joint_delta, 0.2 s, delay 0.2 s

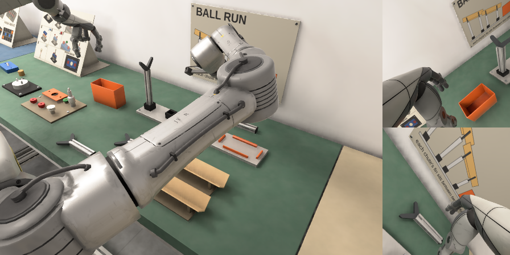R joints 98 37 -87 64 -114 72 -139, 795 -119 904, 3 -37 -93, 100 8 0, 104, tips 9 -10 133, 26 112 135, 7 113 135, -11 44 71. L joints 62 90 -41 95 -94 74 -156, 610 427 1014, 0 0 -100, -100 -2 0, 69, tips 12 -8 134, 25 -94 135, 7 -94 135, -11 -44 71. Torso joints 565. Base. Camera 41 -498 1387, 65 49 -58, 61 -79 1

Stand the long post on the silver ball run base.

R491484498480494490499483t502512500i500490500m500489500r500500500 L500500500500500500500499t500500500i500500500m500500500r500500500 B500500500
